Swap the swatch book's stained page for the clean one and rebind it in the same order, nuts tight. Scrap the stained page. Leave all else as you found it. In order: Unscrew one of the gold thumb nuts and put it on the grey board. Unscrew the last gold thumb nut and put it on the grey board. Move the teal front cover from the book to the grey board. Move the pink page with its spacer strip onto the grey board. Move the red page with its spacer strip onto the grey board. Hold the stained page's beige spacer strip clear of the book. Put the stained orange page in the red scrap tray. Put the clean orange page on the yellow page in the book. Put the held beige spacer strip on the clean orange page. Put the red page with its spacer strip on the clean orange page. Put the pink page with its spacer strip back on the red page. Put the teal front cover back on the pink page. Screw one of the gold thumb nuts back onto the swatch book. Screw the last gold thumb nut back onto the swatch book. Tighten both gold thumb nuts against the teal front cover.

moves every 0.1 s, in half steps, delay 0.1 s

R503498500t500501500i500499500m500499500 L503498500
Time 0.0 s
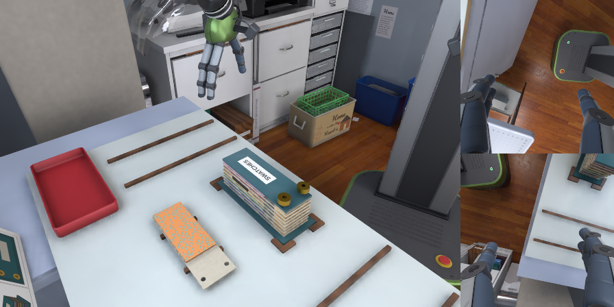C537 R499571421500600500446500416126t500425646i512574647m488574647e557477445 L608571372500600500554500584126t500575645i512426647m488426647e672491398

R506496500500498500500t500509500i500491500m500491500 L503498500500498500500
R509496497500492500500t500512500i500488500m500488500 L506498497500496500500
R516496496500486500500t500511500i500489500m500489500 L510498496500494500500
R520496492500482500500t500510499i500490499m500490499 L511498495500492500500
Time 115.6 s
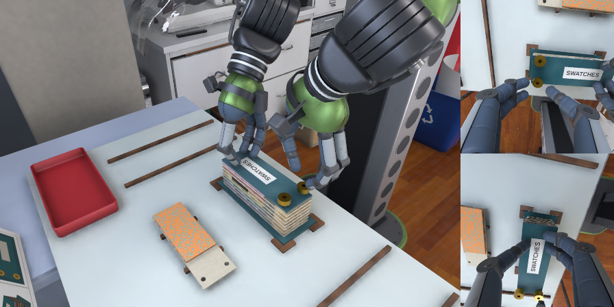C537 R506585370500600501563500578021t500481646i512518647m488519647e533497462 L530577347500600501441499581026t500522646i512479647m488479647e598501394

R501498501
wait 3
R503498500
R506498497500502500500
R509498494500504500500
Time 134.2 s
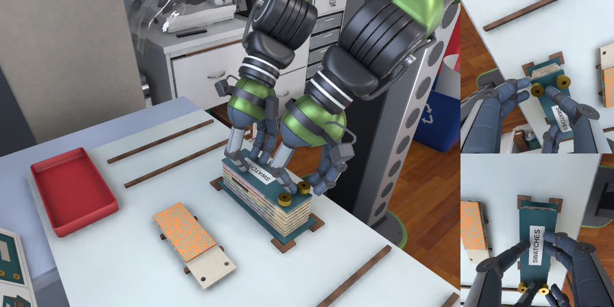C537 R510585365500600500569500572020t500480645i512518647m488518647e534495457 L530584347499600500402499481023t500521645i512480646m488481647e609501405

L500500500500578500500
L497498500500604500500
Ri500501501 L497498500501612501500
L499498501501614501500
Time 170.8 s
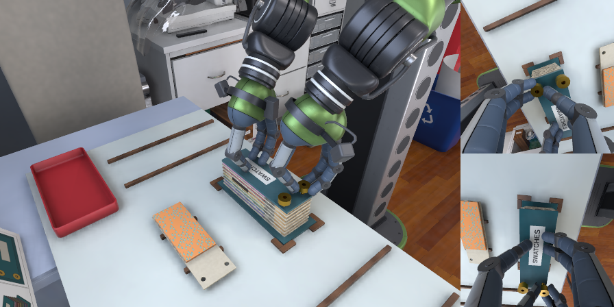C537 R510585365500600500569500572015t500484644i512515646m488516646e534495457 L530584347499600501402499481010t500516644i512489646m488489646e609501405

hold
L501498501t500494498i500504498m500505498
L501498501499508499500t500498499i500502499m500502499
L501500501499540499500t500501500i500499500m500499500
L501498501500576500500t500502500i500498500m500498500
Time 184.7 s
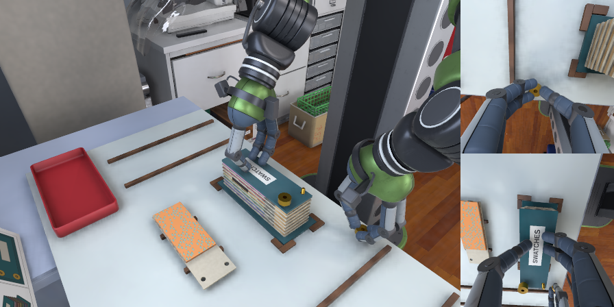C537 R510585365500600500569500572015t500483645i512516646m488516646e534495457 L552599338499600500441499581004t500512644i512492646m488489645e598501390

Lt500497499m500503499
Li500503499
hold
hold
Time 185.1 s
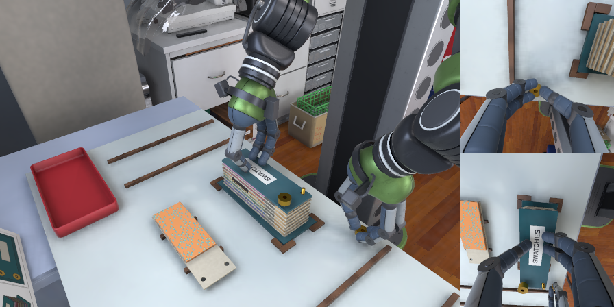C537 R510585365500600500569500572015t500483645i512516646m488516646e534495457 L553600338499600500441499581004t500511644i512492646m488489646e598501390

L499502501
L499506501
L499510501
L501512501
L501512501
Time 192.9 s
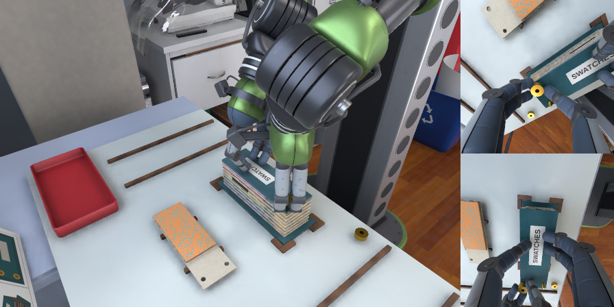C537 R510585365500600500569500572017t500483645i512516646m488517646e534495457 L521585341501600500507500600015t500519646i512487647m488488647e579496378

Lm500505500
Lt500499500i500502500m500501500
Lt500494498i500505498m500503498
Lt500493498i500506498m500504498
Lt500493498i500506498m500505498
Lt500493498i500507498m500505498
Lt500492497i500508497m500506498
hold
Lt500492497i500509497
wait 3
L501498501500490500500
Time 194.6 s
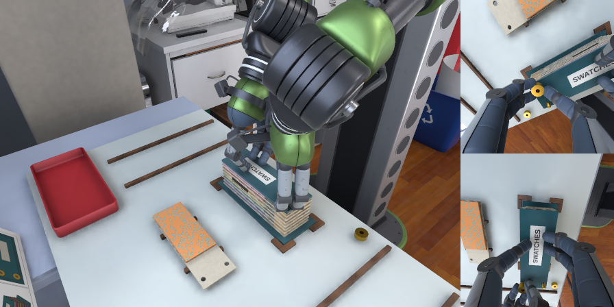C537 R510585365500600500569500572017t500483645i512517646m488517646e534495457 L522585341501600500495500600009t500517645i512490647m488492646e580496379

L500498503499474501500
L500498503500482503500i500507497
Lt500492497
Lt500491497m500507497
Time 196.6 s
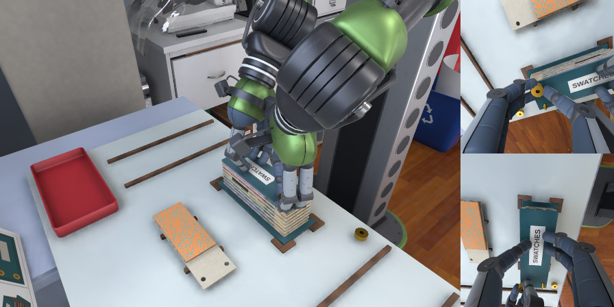C537 R510585365500600500569500572017t500483645i512516646m488517646e534495457 L521585341500600500481500598007t500516645i512491646m488492646e583497380

L501498501500474500500
L501498501500472500500t500483492m500514493
L501498501500472500500t500480491i500515493m500516493
L501498501500472500500t500478489i500516492m500518491
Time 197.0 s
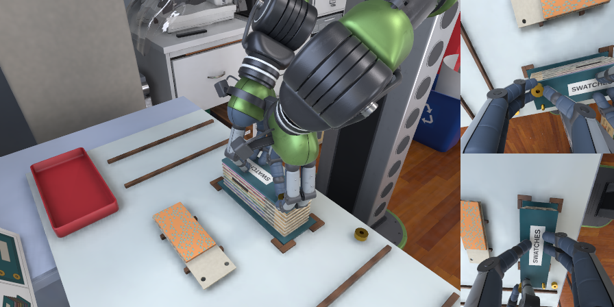C537 R510585365500600500569500572017t500483645i512516646m488517646e534495457 L521585341500600500468500595007t500516645i512492646m488492646e584498381

L501498501500480500500t500477488i500517491m500519490
hold
L501498501
hold
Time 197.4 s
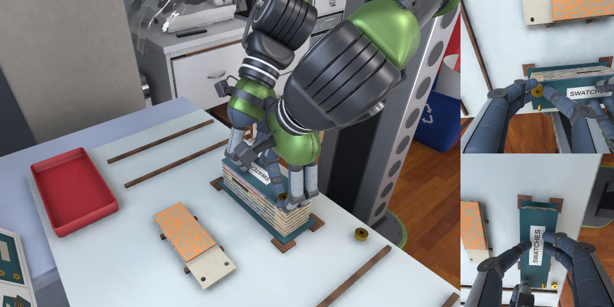C537 R510585365500600500569500572017t500483645i512516646m488517646e534495457 L521585341500600500457500590006t500516644i512493646m488491646e586498383

hold
hold
L501498501500480500500
L501498501500460500500
L501498501500446500500
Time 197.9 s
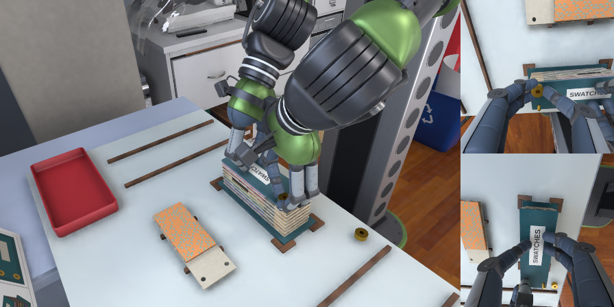C537 R510585365500600500569500572017t500483645i512516646m488517646e534495457 L521585341500600500452500587006t500516644i512493646m488491646e586498383

L501498501500446500500
L501498501500460500500
hold
hold
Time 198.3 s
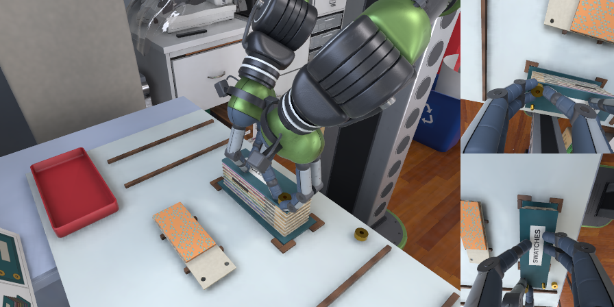C537 R510585365500600500569500572017t500483645i512516646m488517646e534495457 L521585341500600501429500570006t500516644i512492646m488492646e590500387

Lt500483493i500513494m500515493
Lt500485494i500511495m500513494
L501498501499498501500
L501498501500480500500
L501498501500462500500
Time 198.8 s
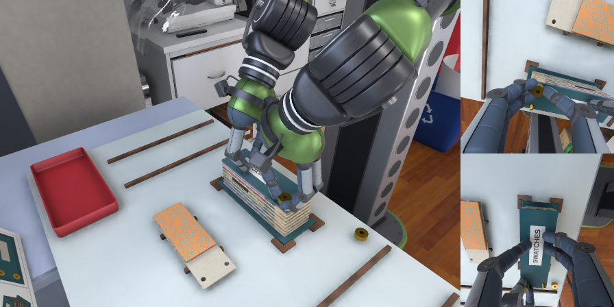C537 R510585365500600500569500572017t500483645i512516646m488517646e534495457 L522585341500600500428500569007t500516645i512492646m488492646e591500387

L501498501500448500500
L501498501499448501500t500482492i500514494m500515493
L501498501499464501500t500479491i500515493m500517492
L501498501500482500500t500477489i500517492m500519491
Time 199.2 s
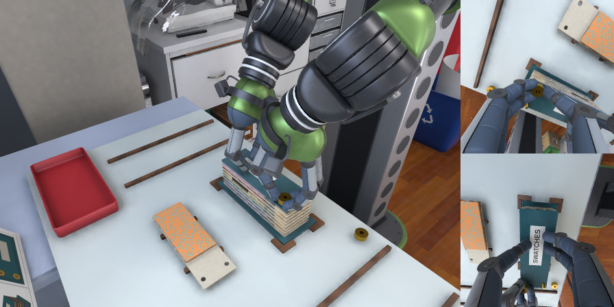C537 R510585365500600500569500572017t500483645i512516646m488517646e534495457 L522585341500600501412500548007t500516645i512492646m488492646e594500391

Li500517491
hold
hold
L501498501499460501500t500481491i500514493m500514493
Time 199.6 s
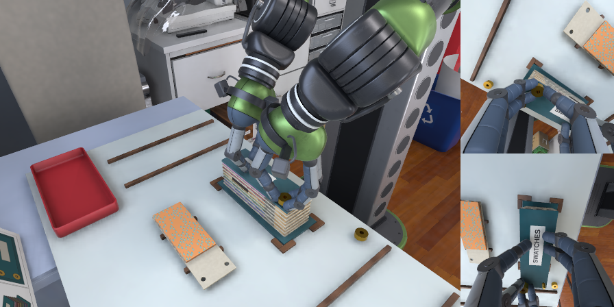C537 R510585365500600500569500572017t500483645i512516646m488517646e534495457 L522585341500600501409500541006t500516645i512492646m488492646e595501392

L501498501499420499500t500484493i500511495m500512494
L501498501500394500500t500486495i500509496m500510495
L500498500499392501500t500488496i500508497m500509496
L500498500497420503500t500489496i500507497m500508496
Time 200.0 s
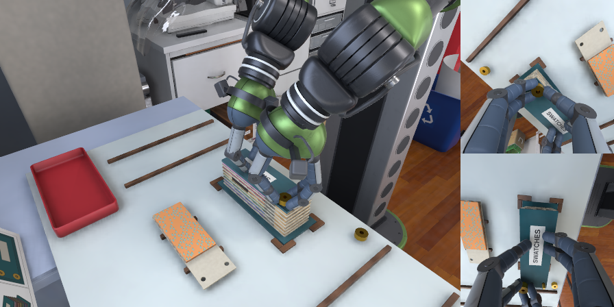C537 R510585365500600500569500572017t500483645i512516646m488517646e534495457 L522585341501600501400501504007t500516645i512492646m488492646e599501396

L500498500497456503500t500490496i500506497
L500498500t500491497i500505498m500508497
hold
Li500506497
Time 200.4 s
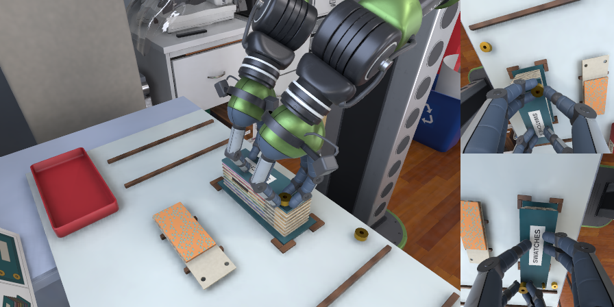C537 R510585365500600500569500572017t500483645i512516646m488517646e534495457 L522585341500600500405500469008t500516645i512491646m488491646e602501399

hold
Lt500492497
Lt500496499i500503499m500504499
Lt500501500i500500501m500499500
Lt500502500i500498500m500498500
Lt500503500i500497500m500497500
Lt500504500i500496500m500497500
Lt500505500i500491500m500491500
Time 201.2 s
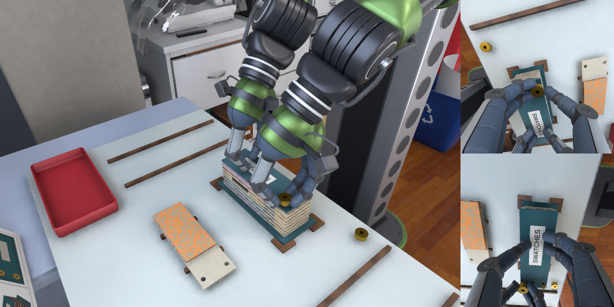C537 R510585365500600500569500572017t500483645i512516646m488517646e534495457 L522584341500600500405500469014t500519645i512489646m488488647e602501399

Lt500503500m500490499
Lt500499500m500494500
Lm500498500
hold
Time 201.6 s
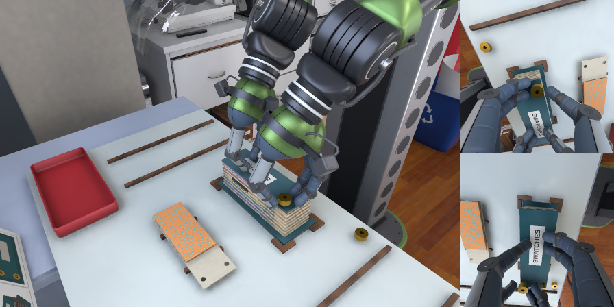C537 R510585365500600500569500572017t500483645i512516646m488517646e534495457 L522584341500600500405500469025t500522645i512481646m488479647e602501399

L501500501501522499500
L501500501501558499500
L501498501500588500500
L499496501499602501500
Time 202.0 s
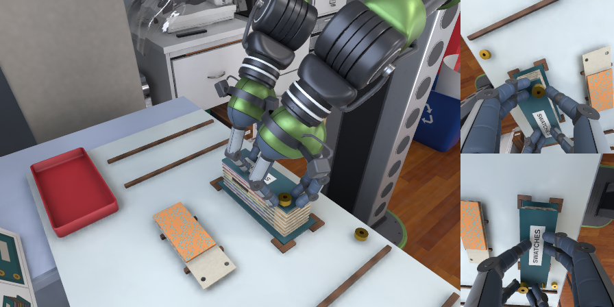C537 R510585365500600500569500572017t500483645i512516646m488517646e534495457 L522585341501600500401501489023t500521645i512480647m488480647e601501398

L499498501500606503500
L499498501501606501500
L500498500501606501500
L500498500501606499500
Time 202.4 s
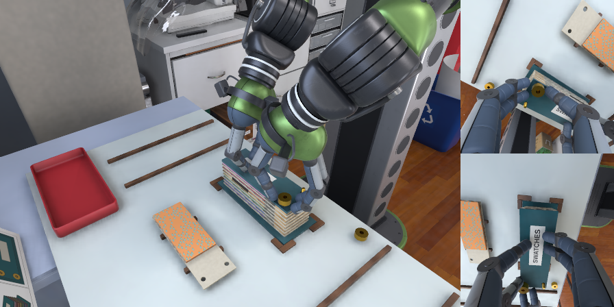C537 R510585365500600500569500572017t500483645i512516646m488517646e534495457 L522585341500600500414500551024t500521645i512480647m488480647e595501392

L500498500501604499500
L500498500501604499500
L501498501500604500500
L500498503500606500500
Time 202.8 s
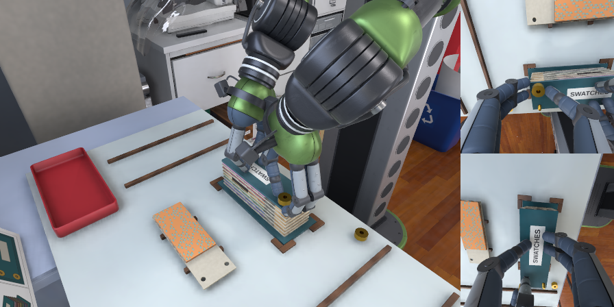C537 R510585365500600500569500572017t500483645i512516646m488517646e534495457 L522585341500600500462500593024t500521645i512480647m488480647e587498383

L500498503501582499500
L500496503501548499500
hold
hold
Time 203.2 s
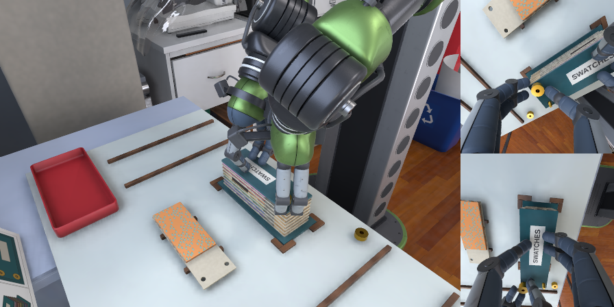C537 R510585365500600500569500572017t500483645i512516646m488517646e534495457 L522584341500600500506500600024t500521645i512480647m488480647e580496378

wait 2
Li500501500m500501500
Lt500496500i500505500m500505500
hold
Lt500496500i500505500m500505500
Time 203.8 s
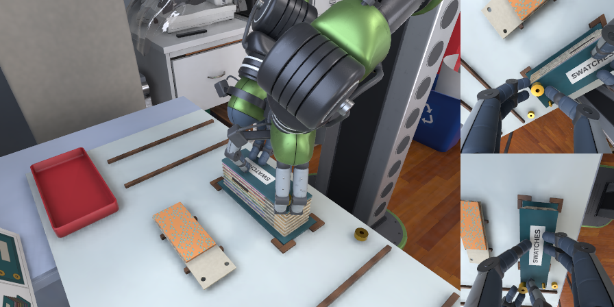C537 R510585365500600500569500572017t500483645i512516646m488517646e534495457 L522584341500600500507500600022t500520645i512482647m488481647e579496378

Lt500501500i500505500m500505500
Li500505500m500505500
L500500500i500502500m500505500
Li500500499m500505500
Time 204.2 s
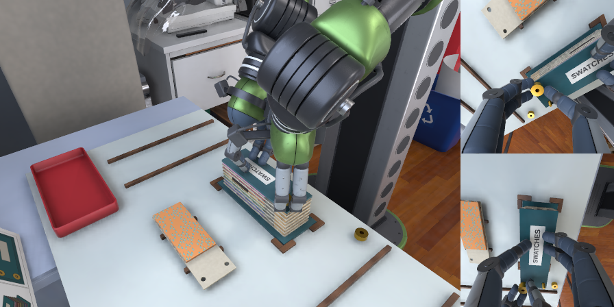C537 R510585365500600500569500572017t500483645i512516646m488517646e534495457 L522584341500600500507500600015t500519646i512487647m488487647e579496378

Li500499500m500505500
L500500503499478499500t500497499i500503499m500502499
L500498503499442499500t500493498i500506499m500503498
L500498503500412500500t500494498
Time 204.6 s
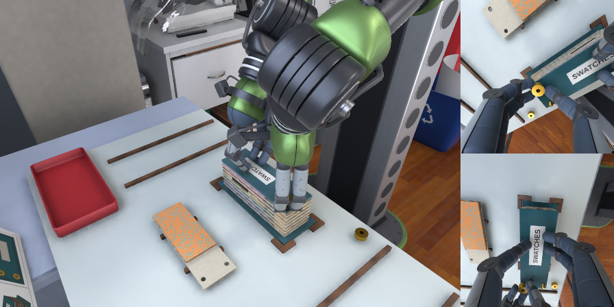C537 R510585365500600500569500572017t500483645i512516646m488517646e534495457 L522584341500600500504500600014t500520645i512487647m488490647e579496378

L501498501499398501500t500496499i500503499
L501498501499396501500t500496499i500503499m500504498
L501498501499396501500t500495498i500504498m500505498
L501498501501394501500t500493498m500505498
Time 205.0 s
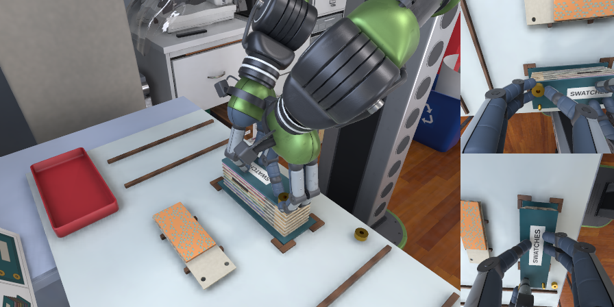C537 R510585365500600500569500572017t500483645i512516646m488517646e534495457 L522584341501600500449501586011t500518645i512490646m488490646e587499384

L501498501500394503500t500494498m500504498
L501498501499394501500m500505498
L500498503497396500500t500493497i500504498
L499498501499396501500t500491497i500505498m500506498
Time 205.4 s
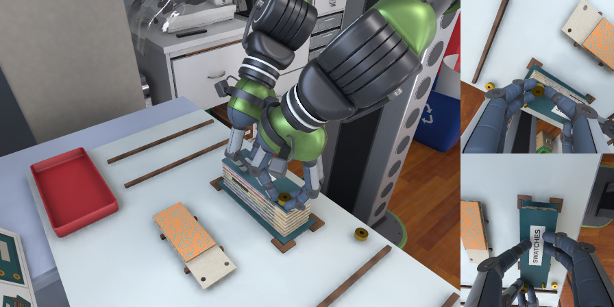C537 R510585365500600500569500572017t500483645i512516646m488517646e534495457 L522584341501600501407500537010t500518645i512490646m488491646e595501392

L501498501499396501500
L500498500499418501500
L500498500499452501500
L500498500
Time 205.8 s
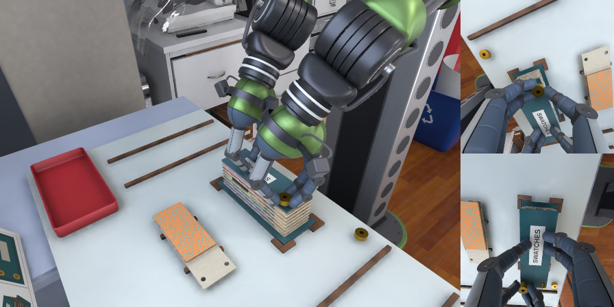C537 R510585365500600500569500572017t500483645i512516646m488517646e534495457 L522584341500600501403501477010t500518645i512490646m488491646e601501398

Lt500493498
Lm500507497
hold
Lt500497499i500502499m500503499
Lt500500499i500499500m500499500
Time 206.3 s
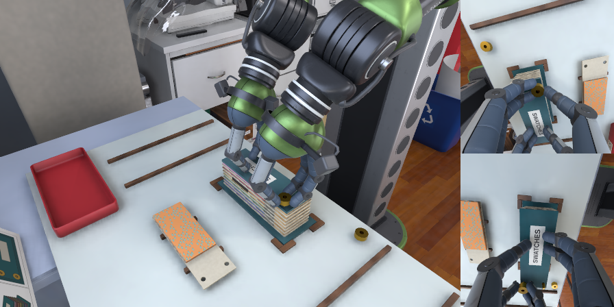C537 R510585365500600500569500572017t500483645i512516646m488517646e534495457 L522584341500600500405500469011t500518645i512489646m488490647e602501399

Lt500502500i500498500m500498500
Lt500503500i500497500m500497500
Lt500504500i500496500m500496500
hold
Lt500499500
Li500498500m500498500
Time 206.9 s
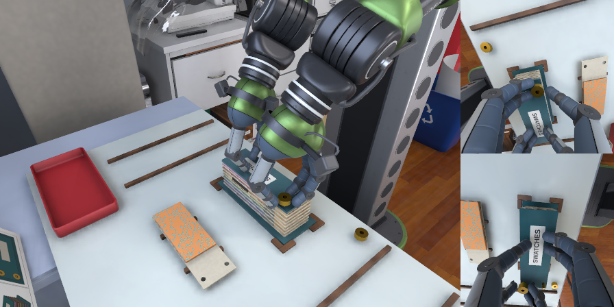C537 R510585365500600500569500572017t500483645i512516646m488517646e534495457 L522584341500600500405500469019t500522645i512485646m488485647e601501399

L501500501500522500500i500496500m500495500
L501500501500558500500t500500501
L501498501500588500500i500496501
L499498501500602500500i500498500
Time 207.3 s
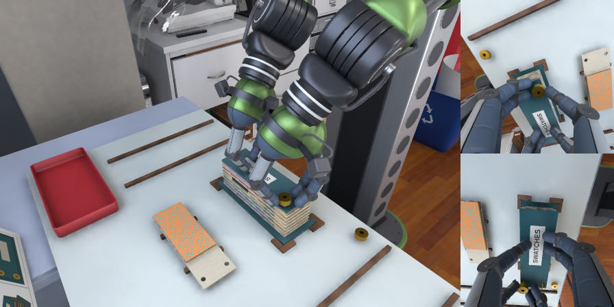C537 R510585365500600500569500572017t500483645i512516646m488517646e534495457 L522584341501600500401501489022t500521645i512482646m488481647e601501398

L499498501501604501500i500499500
L499498501501606501500
L499498501501606501500
L499498501500606500500
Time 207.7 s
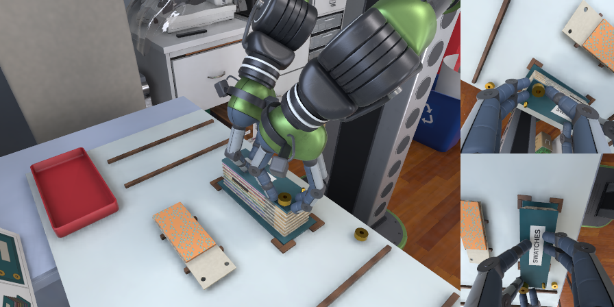C537 R510585365500600500569500572017t500483645i512516646m488517646e534495457 L522584341500600500414500551023t500521646i512481646m488480647e595501392

L500498500500606500500
L501498501501606499500
L501498501501604499500
L500498503501604499500
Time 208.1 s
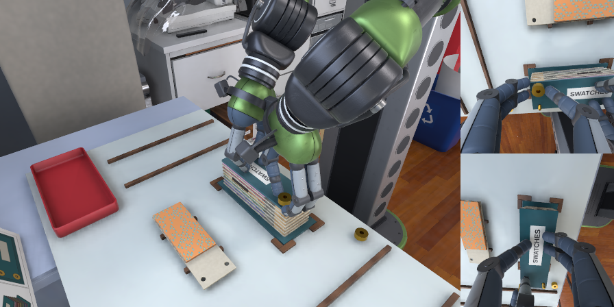C537 R510585365500600500569500572017t500483645i512516646m488517646e534495457 L522584341500600500463500593023t500521646i512481646m488480647e587498383

L500498503501582499500
L500498503501548499500
hold
hold
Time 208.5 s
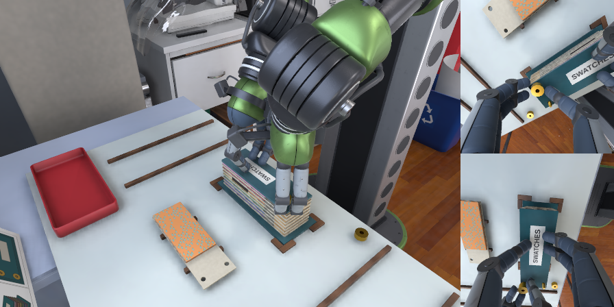C537 R510585365500600500569500572017t500483645i512516646m488517646e534495457 L522584341500600500507500600023t500521646i512481646m488480647e579496378

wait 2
Lt500495500i500504500m500504500
Lm500505500
Lt500495500i500504500m500505500
Lt500500499i500504500m500505500
